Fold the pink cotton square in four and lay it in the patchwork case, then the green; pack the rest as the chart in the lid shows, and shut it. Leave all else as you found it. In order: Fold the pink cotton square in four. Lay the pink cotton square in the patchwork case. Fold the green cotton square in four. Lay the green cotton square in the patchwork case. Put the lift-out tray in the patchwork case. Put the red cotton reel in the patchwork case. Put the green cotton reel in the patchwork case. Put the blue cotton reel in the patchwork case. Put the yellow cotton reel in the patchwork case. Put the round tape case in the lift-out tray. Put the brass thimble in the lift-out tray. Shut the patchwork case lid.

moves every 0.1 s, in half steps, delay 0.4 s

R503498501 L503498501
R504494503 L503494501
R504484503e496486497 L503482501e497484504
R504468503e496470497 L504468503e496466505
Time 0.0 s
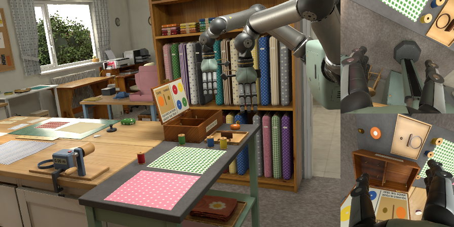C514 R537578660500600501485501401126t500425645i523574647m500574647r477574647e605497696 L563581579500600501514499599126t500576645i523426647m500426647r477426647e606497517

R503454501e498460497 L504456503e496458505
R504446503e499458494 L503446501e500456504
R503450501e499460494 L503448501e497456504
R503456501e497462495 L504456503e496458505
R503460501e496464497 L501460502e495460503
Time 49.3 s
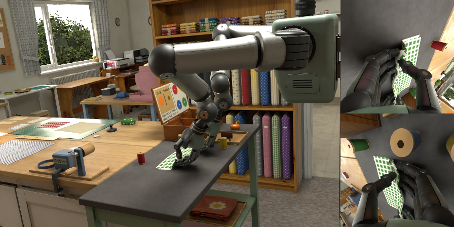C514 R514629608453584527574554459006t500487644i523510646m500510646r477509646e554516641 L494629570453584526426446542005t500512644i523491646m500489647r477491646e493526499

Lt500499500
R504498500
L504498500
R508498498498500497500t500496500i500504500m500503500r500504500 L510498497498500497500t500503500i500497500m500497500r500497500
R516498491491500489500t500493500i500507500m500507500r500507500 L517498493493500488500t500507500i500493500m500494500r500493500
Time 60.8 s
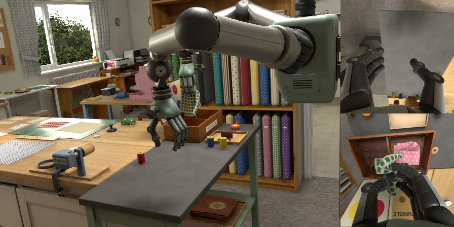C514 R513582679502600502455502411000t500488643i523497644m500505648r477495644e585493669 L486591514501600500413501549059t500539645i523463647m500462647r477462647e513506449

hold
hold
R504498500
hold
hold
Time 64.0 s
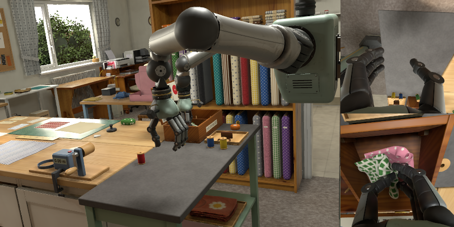C514 R504622660500600500455500411000t500488643i523497644m500505648r477495644e572517667 L486591514501600500413501549059t500539645i523463647m500462647r477462647e513506449

R503498501498500501500t500506498i500503501m500494497r500504501
R503498501497500502500t500501500i500511502m500502498r500513502
R504500503497500502500t500497501i500516502m500508498r500518502
R505500502497500502500t500496502m500508499r500515502
R503498501493500504500t500498502i500506501m500505500r500507502
R501498497483500510500t500497501i500505501m500504501r500505501
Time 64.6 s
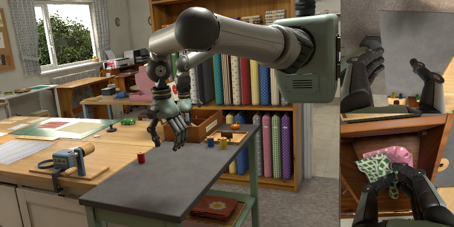C514 R503622660499600499455499411000t500488643i523499645m500506648r477497644e572517667 L486591514501600500413501549059t500539645i523463647m500462647r477462647e513506449

R500498491470500517500t500495500i500506500m500506500r500506500
R498498488457500522500m500505500
R496494489450500526500
R497474490460500522500
R499450494477500513500t500498500i500501500m500501500r500501500
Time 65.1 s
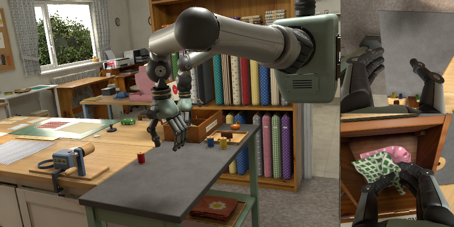C514 R503622659494599489455487412011t500485645i523514647m500514647r477513647e578519673 L485592513501600500413501549059t500539645i523463647m500462647r477462647e513506449

R506430506509500495500t500495500i500505500m500505500r500505500e496450493
R513422520535500481500t500492500i500508500m500508500r500508500e466416468
R517430530548500475500t500491500i500509500m500509500r500509500
R520448532550500474500
R517464530538500479500
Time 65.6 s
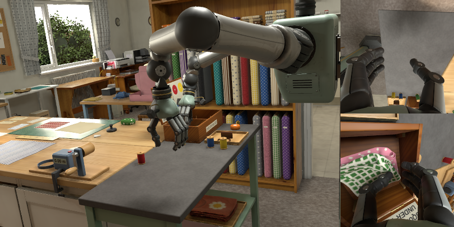C514 R502615657480589460459455420021t500480645i523518646m500518647r477518647e589520680 L486591514501600499413501549059t500539645i523463647m500462647r477462647e513506449

R513476523526500485500
R510488513514500492500
hold
hold
hold
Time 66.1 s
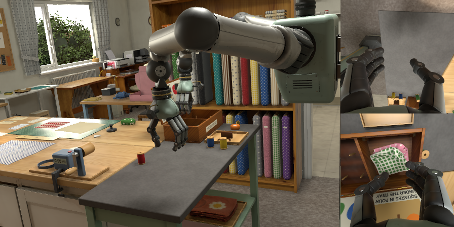C514 R506600665498600496455496411039t500471645i523528646m500528647r477528647e579504670 L486592513501600500413501549059t500539645i523463647m500462647r477462647e513506449

R525504488t500502500i500499500m500498500r500498500
R553508475498500501500t500505500i500495500m500495500r500495500
R578512463497500502500t500505500m500495500
R599514452497500502500t500505500i500495500m500495500r500495500e566500544
R610518443497500502500t500502500i500499500m500499500r500499500e569502542
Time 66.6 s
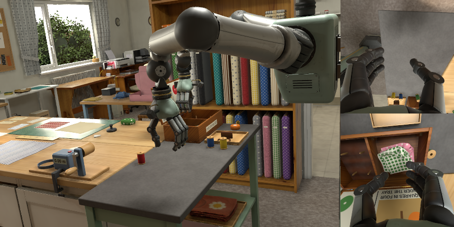C514 R507599666500600500454500411040t500470645i523528646m500528647r477528647e580503670 L486591514501600500413501549059t500539645i523463647m500462647r477462647e513506449

R612520442497498502500t500504499i500499500m500498500r500498500e567510538
R605518446496498500500t500501500i500499500e559514531
R595516449496500500500t500502500r500499500e550514525
R573512462496500500500t500506498i500497499m500497499r500497499e537512516
R546508476t500501500i500498500m500499500r500499500e522508511
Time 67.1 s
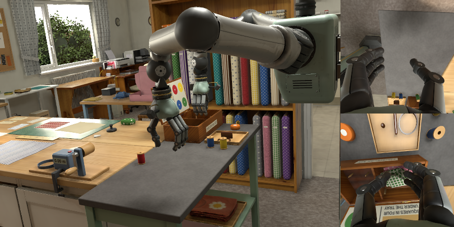C514 R531604654498600498455498411029t500476645i523523646m500522647r477522647e598504682 L486591514501600500413501549059t500539645i523463647m500462647r477462647e513506449

R524504489t500503499m500498500r500498500
Rt500498501i500500501m500500501r500500501
hold
hold
R502524499
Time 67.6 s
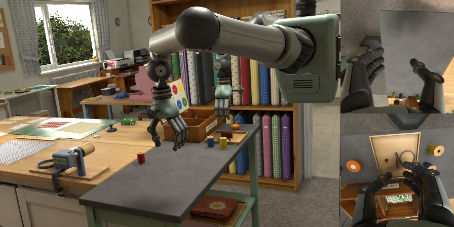C514 R550608644497600496456495411023t500480644i523520646m500520646r477520646e607506686 L486591514501600500413501549059t500539645i523463647m500462647r477462647e513506449

R500550500
R500562500498502501500m500500499
R501566502
R503558501
R502540499t500501500i500498500m500498500r500497500
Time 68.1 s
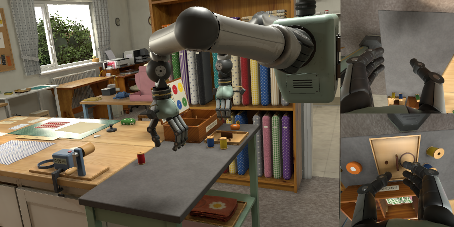C514 R550612643498600496455495411024t500478645i523521647m500520647r477520647e605510687 L486591514501600500413501549059t500539645i523463647m500462647r477462647e513506449

R502522499t500505500i500494499m500496500r500494499
Ri500494499r500494499
Rt500505500i500495500m500496500r500494500
Rt500505500i500496500m500496500r500495500
Rt500505500i500496500m500496500r500495500
